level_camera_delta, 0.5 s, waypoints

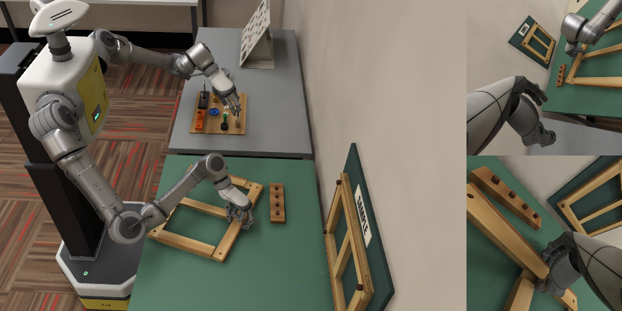R 23 1118 829, -8 95 -30, 91 -6 -42, 35, tips 14 25 134, 26 76 135, 7 76 135, -11 47 60. L -10 919 1237, 30 95 6, -59 14 80, 64, tips 12 -11 134, 26 -91 136, 7 -90 135, -11 -43 71. Base. Camera 1137, 0 69 72, 100 -1 0

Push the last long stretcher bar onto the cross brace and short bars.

R497500505500497500485t500515497i499492498m499494498r500500500 L500500500500501500499t500500500i500500500m500500500r500500500 B500500500
